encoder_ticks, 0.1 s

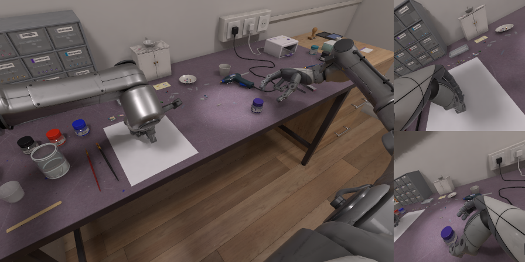R joints 5 74 15 70 125 -74 0, 534 -633 819, 7 82 -57, 100 -8 0, 69, tips 12 8 133, 25 94 136, 7 94 135, -11 43 71. L joints 93 16 -79 84 -126 80 -78, 601 -168 770, 3 -15 -99, -99 -15 -1, 0, tips 19 -44 123, 19 -59 125, 7 -47 75, -11 -44 67. Torso joints 525. Camera 125 -48 1229, 62 -39 -68, -53 -85 0
2107,2892,2217,2844,3467,1204,2049,69,12,8,133,25,94,136,7,94,135,-11,43,71,3103,2230,1144,2999,614,2963,1164,0,19,-44,123,19,-59,125,7,-47,75,-11,-44,67,525

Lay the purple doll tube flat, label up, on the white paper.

2107,2892,2217,2844,3467,1204,2049,69,12,8,133,25,94,135,7,94,135,-11,43,71,3116,2222,1131,2988,621,2962,1113,0,19,-47,122,20,-55,123,7,-47,76,-11,-44,67,525
